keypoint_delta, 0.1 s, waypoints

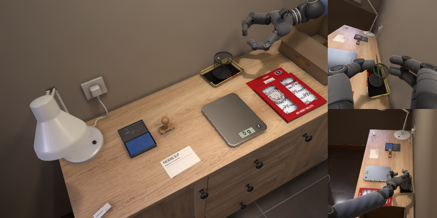R 265 667 899, -94 29 -16, -25 -30 92, 32, tips 0 -28 158, 15 26 160, -15 27 160. Camera 872, -7 77 64, 100 9 0

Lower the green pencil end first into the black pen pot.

done
